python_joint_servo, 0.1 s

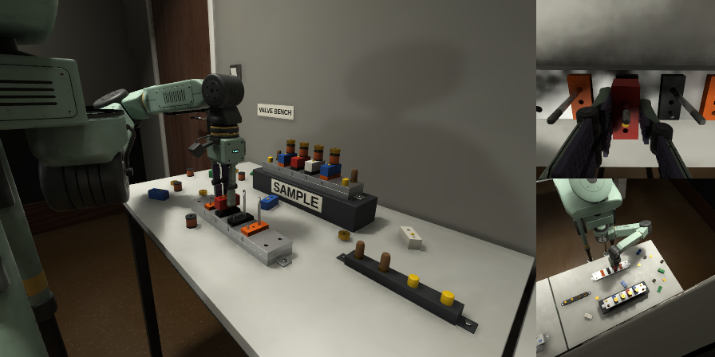R joints -73 101 64 142 63 97 107, 493 -5 928, 0 0 -100, -1 -100 0, 25. Torso joints 616. Base. Camera 170 -522 1175, 63 71 -32, 75 -66 1
arm.servo_j([-1.273, 1.758, 1.124, 2.478, 1.100, 1.688, 1.875])
arm.gripper.move(0.025)
torso.move(0.616)
base.move(0.000, 0.000, 0.000)

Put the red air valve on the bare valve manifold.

arm.servo_j([-1.274, 1.745, 1.152, 2.491, 1.130, 1.677, 1.872])
arm.gripper.move(0.013)
